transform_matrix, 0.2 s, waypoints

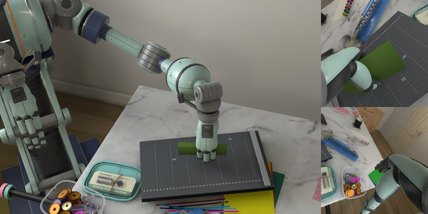R 515 11 1047, 0 0 -100, 100 0 0, 96, tips 15 -12 123, 21 106 124, 4 106 125, -13 107 122. L 619 467 832, -32 17 -93, -82 44 37, 16, tips 16 -34 123, 21 -63 124, 5 -66 125, -12 -63 121. Camera 1459 49 1891, -69 24 -68, 39 92 -8
right matrix: 0.001 1.000 0.001 0.515 1.000 -0.001 -0.001 0.011 -0.001 0.001 -1.000 1.047; gripper: 0.096; thumb: 0.015 -0.012 0.123; index: 0.021 0.106 0.124; middle: 0.004 0.106 0.125; ring: -0.013 0.107 0.122
left matrix: -0.473 -0.819 -0.324 0.619 -0.881 0.442 0.170 0.467 0.004 0.366 -0.931 0.832; gripper: 0.016; thumb: 0.016 -0.034 0.123; index: 0.021 -0.063 0.124; middle: 0.005 -0.066 0.125; ring: -0.012 -0.063 0.121

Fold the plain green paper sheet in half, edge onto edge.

left matrix: -0.474 -0.771 -0.426 0.613 -0.881 0.414 0.230 0.470 -0.001 0.484 -0.875 0.830; gripper: 0.011; thumb: 0.016 -0.037 0.123; index: 0.021 -0.060 0.124; middle: 0.005 -0.064 0.125; ring: -0.012 -0.062 0.121
